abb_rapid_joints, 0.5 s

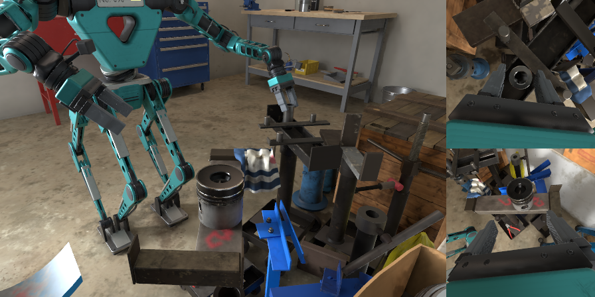R joints 39 55 -38 99 -91 59 -33, 525 -212 768, 40 62 -67, 84 -54 0, 94. L joints -7 57 1 97 -130 59 12, 445 475 626, 49 4 -87, 8 -100 0, 56. Torso joints 30. Camera 1138 -429 1000, -69 57 -45, 64 77 0
T_ROB_R: MoveAbsJ [39.3,54.7,-37.9,98.9,-91.1,58.8,-33.3], vmax, fine, tool0;
T_ROB_R: g_MoveTo 94.0;
T_ROB_L: MoveAbsJ [-7.2,56.8,0.8,97.4,-129.6,58.6,12.0], vmax, fine, tool0;
T_ROB_L: g_MoveTo 55.7;
Set_torso [29.7];

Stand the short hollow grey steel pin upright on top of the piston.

T_ROB_L: MoveAbsJ [-6.4,55.9,-0.2,96.1,-130.2,57.6,11.5], vmax, fine, tool0;
T_ROB_L: g_MoveTo 15.7;
